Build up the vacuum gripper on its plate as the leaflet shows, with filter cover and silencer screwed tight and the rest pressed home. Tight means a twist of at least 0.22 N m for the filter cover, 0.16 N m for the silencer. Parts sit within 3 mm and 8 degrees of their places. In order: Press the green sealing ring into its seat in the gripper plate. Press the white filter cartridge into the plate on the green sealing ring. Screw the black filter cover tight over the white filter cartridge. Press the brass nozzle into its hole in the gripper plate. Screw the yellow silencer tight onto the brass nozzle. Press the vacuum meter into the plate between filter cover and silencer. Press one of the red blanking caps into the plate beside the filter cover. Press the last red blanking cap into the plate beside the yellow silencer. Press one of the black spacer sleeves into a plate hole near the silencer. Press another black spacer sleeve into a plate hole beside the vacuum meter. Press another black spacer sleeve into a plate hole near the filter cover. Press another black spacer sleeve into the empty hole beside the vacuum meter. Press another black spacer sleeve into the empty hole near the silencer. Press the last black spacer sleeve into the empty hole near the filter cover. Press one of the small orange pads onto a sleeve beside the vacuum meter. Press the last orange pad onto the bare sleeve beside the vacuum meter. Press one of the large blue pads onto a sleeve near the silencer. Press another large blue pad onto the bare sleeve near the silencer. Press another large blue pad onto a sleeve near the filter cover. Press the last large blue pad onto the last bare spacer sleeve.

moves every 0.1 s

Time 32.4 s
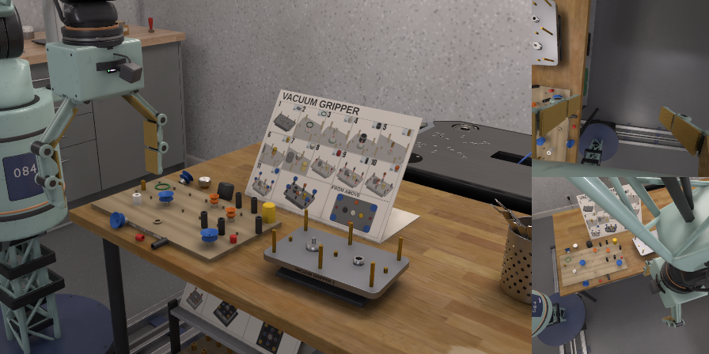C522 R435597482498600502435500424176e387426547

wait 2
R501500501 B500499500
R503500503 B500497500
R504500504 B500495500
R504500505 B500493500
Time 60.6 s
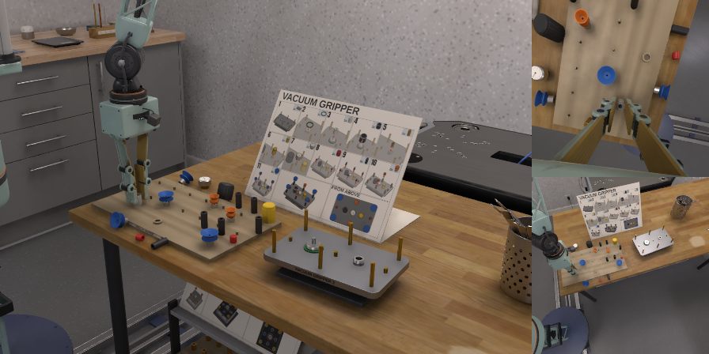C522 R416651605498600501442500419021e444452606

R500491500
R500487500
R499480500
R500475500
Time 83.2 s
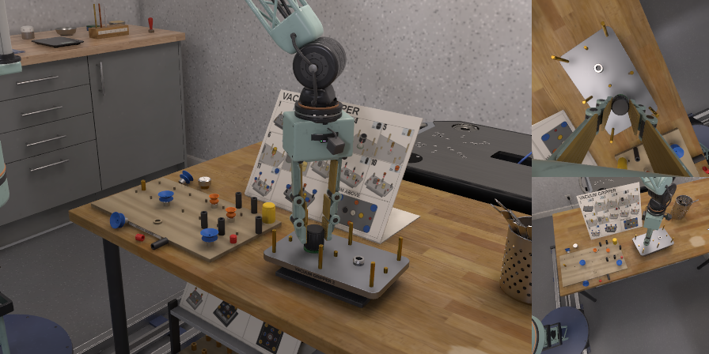C522 R524639529500600503402500482040e445469553

R500502499500542500500
R500502499500543500500
R500502499500543500500
R500502499500543500500
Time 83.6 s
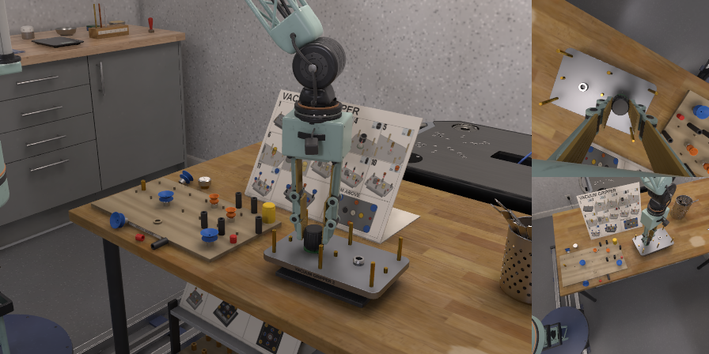C522 R524639529501600503409500542040e445469553

R500502499500542500500
R500502499500542500500
R500502499500543500500
R500502499500543500500
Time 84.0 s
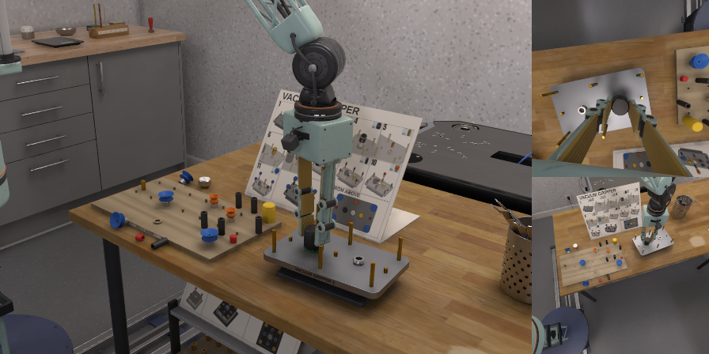C522 R524639529502600501443500582040e445469553

R500502499500543500500
R500502499500543500500
R500502499500540500500
R500502499500525500500
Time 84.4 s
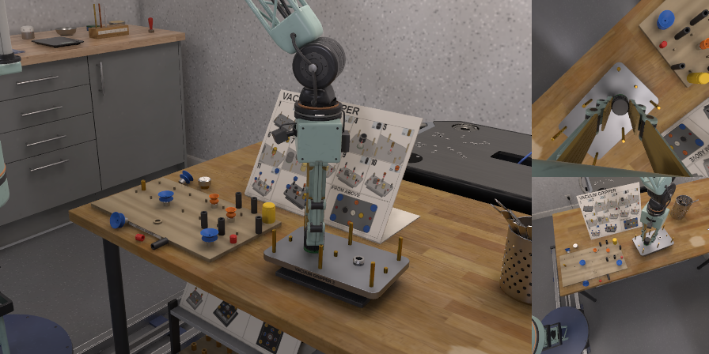C522 R524639530503600500505500600040e445469553

R500502499500510500500
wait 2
R500501499
R500500499500500500515
R500500500500500500512
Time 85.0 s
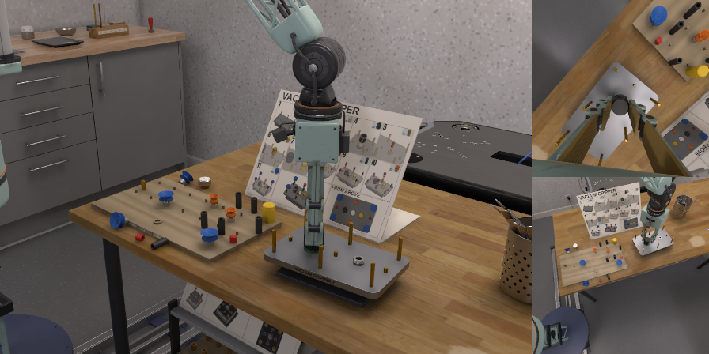C522 R524639530503600500508500600040e445469554

hold
hold
R500500500500497500500
R500500500500483500500
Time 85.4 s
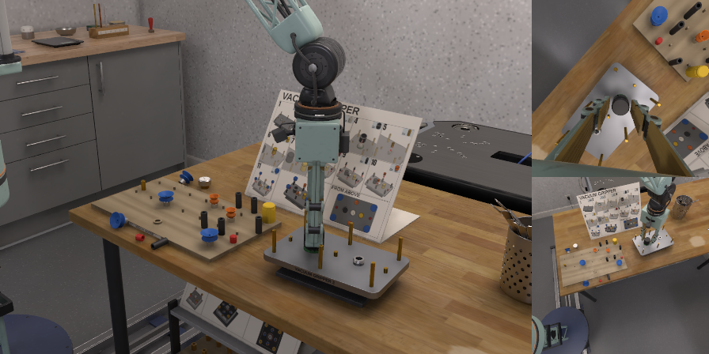C522 R524639529503600500507500600052e445468553

R500500500500467500500
R500500500500459500500
R500500500500458500500
R500500500500458500500
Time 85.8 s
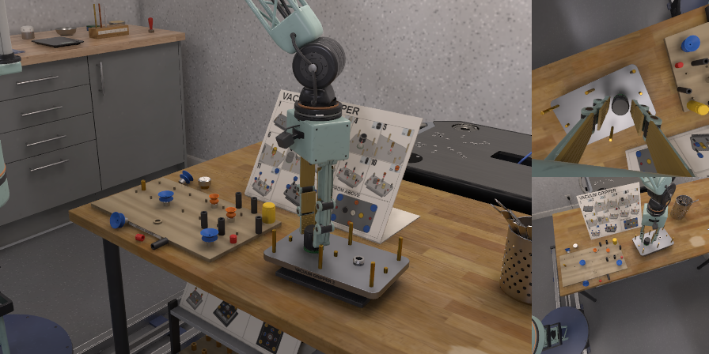C522 R524639529503600501462500593052e445468553

R500500500500457500500
R500501499500457500500
R500501499500458500500
R500500500500458500500
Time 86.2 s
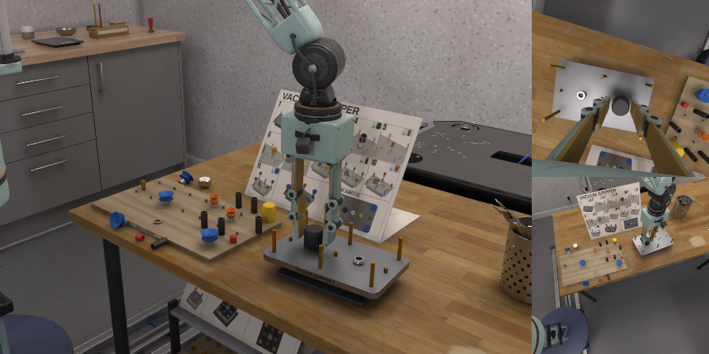C522 R524639529502600502412500547052e445469553

R500500501500458500500
R500500501500458500500
R500500500500458500500
R500500500500457500500
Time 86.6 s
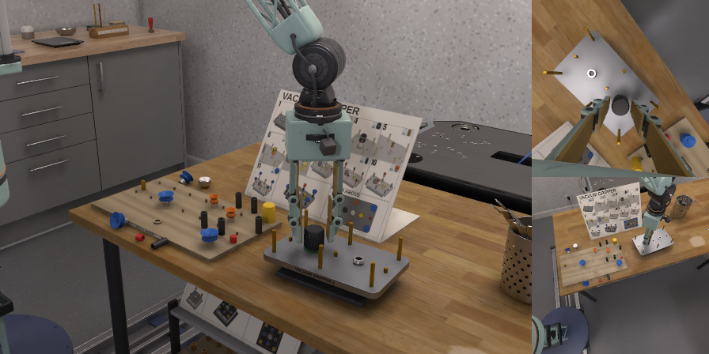C522 R524639529500600503401500487052e445469553

R500500500500458500500
R500500500500458500500
R500500500500458500500
R500500500500458500500
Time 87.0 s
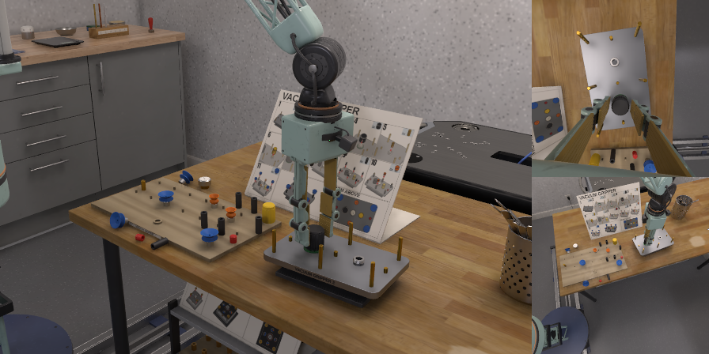C522 R524639529499600502427501432052e445469553

R500501500500458500500
R500500500500458500500
R500499500499457500500
R500500500500458500500
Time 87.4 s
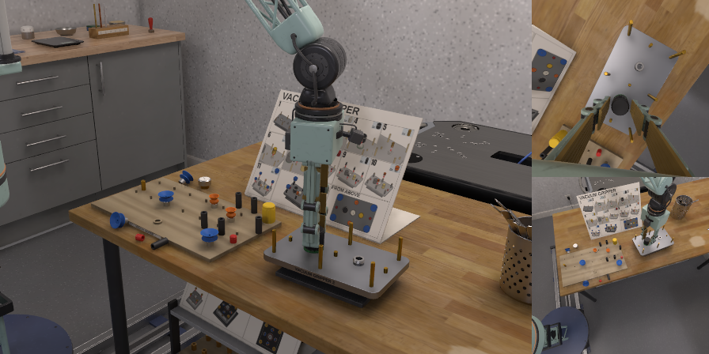C522 R524639529498600501480500402052e445469553

R500500500500458500500
R500501499500458500500
R500500500500458500500
R500500500500458500500
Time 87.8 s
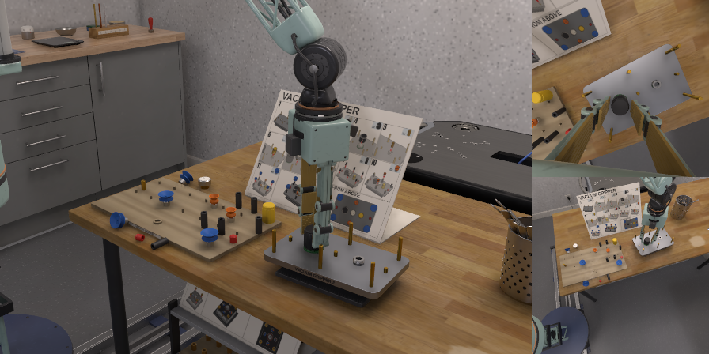C522 R524639529498600499540500408052e445469553

R500500500500457500500
R500500500500458500500
R500500500500458500500
R500500500500458500500
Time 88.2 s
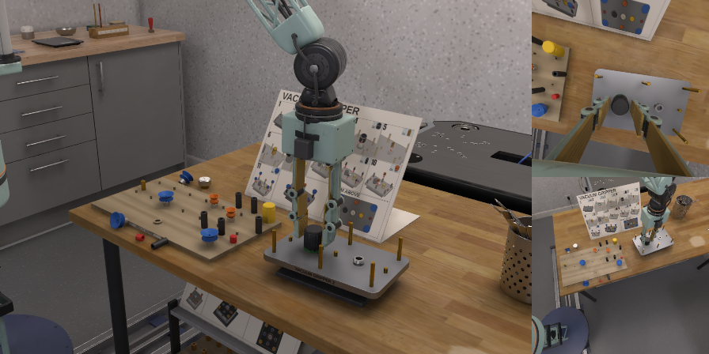C522 R524639529498600498582500442052e446469553

R500500500500458500500
R500500500500458500500
R500500500500457500500
R500500500500457500500
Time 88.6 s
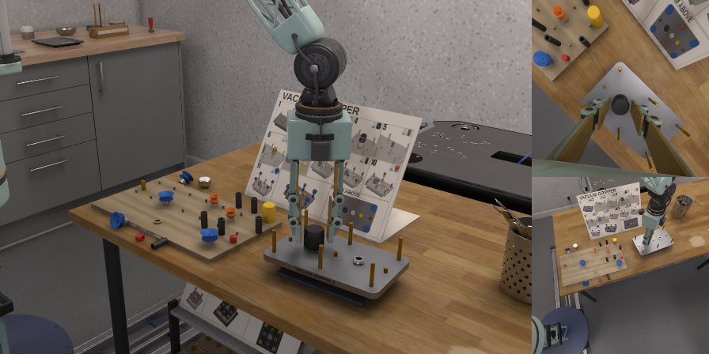C522 R524639530500600497600500508052e446469553

R500500500500458500500
R500500500500458500500
R500500500501458500500
R500500500501458500500
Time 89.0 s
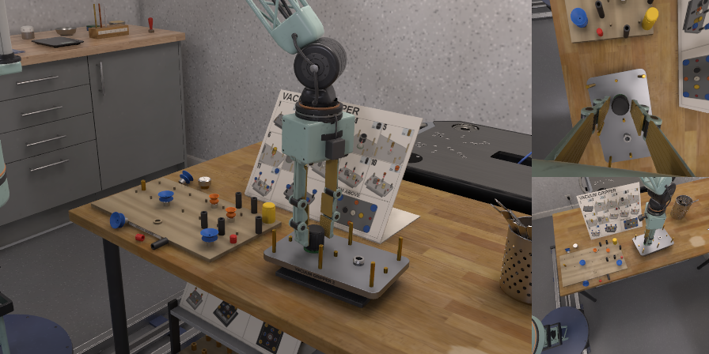C522 R524639530501600498576500565052e446469553

R500500500500467500500
R500500500500484499500
R500500500500496499500
hold
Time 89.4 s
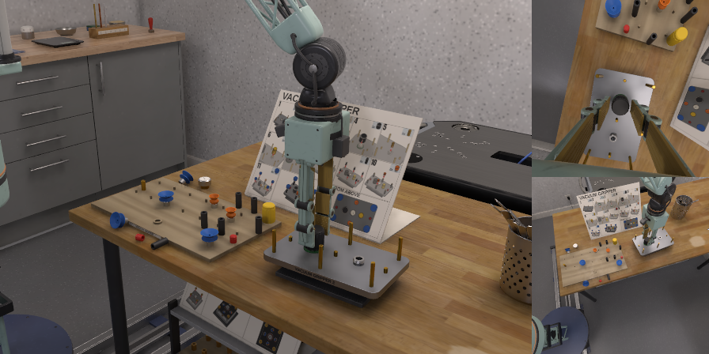C522 R524639529502600499554500584052e445469553

hold
R500500500500501500476
hold
hold
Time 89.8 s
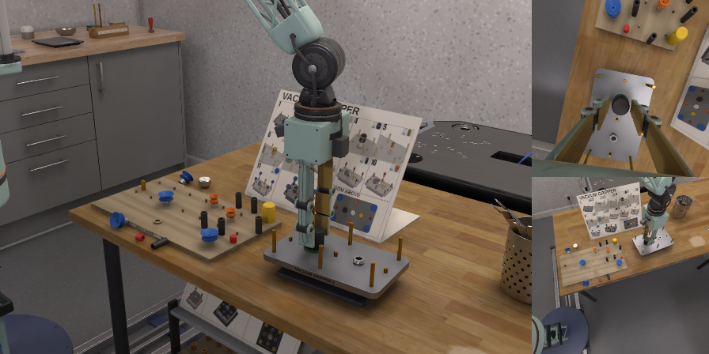C522 R524639529503600499554500584049e445469553

hold
hold
hold
hold
hold
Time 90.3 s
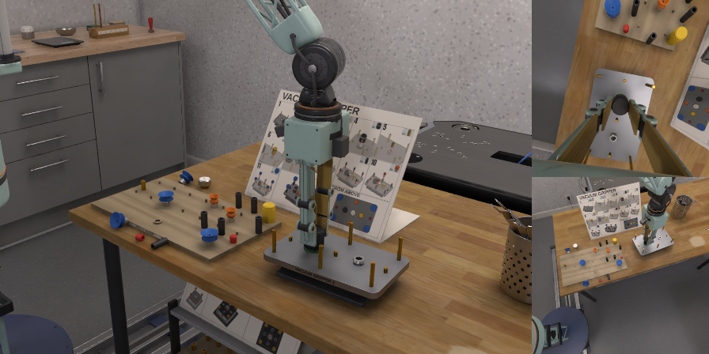C522 R524639529503600499554500584040e445469553

R500500500500517501500
R499500500500534501500
R499500500500541500500
R499500500500541500500
